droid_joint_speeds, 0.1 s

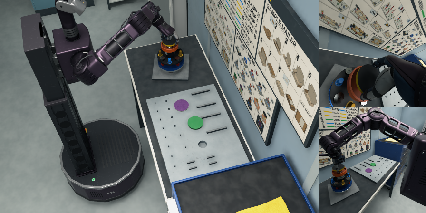R joints 118 -10 -124 81 -85 81 -54, 515 81 207, 0 0 -100, 74 -67 0, 68, tips 11 -1 104, 20 79 105, 6 80 105, -9 36 47, -18 35 43. Torso joints 595. Base. Camera 131 -1399 1577, 12 61 -78, 96 -28 -7

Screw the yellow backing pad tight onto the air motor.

[0.00, 0.00, 0.00, 0.00, 0.00, 0.00, 0.00, 0.33, -0.048, -0.190, 0.020, 0.020, 0.080, 0.000, 0.000, 0.090, 0.000, 0.000, 0.000, 0.000, 0.000, 0.000, 0.000, 0.000, 0.000, 0.000, 0.00]
